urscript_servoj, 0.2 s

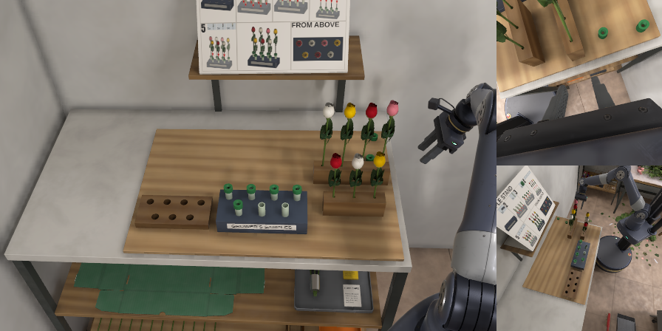R joints 58 56 62 31 71 -113, 442 -406 936, 36 34 -87, 68 -73 -1, 42. Torso joints 529. Base. Camera -80 624 2014, 55 -42 -72, -65 -76 -5
servoj([1.0111, 0.9715, 1.0835, 0.5379, 1.2452, -1.9741])
rq_move(157)
set_torso([0.529])
set_base([0.000, 0.000, 0.0000])

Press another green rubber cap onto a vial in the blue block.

servoj([0.9650, 1.0781, 0.9293, 0.5290, 1.2900, -1.9532])
set_base([0.000, 0.000, -0.0001])
